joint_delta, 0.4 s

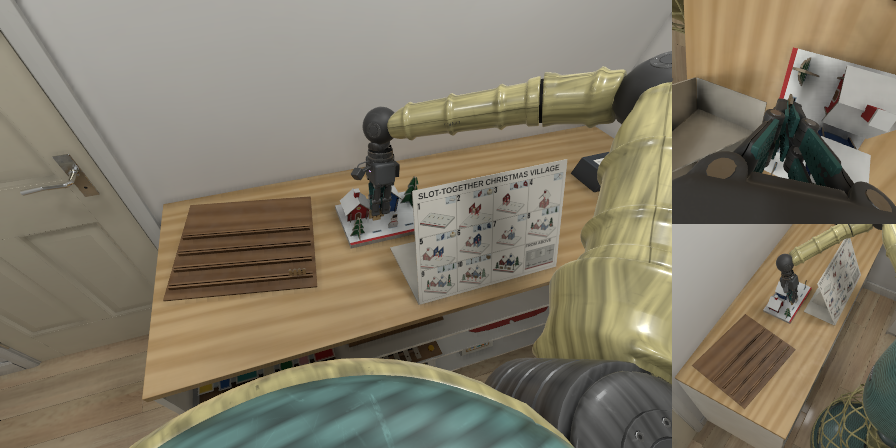R joints 111 60 50 105 107 77 -44, 638 -391 110, -27 5 -96, 95 -15 -28, 3. Torso joints 745. Base. Head -24 49. Camera 122 -33 741, 61 -26 -75, -40 -92 0

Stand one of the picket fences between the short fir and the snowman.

R466488489475496477471497 B500500500
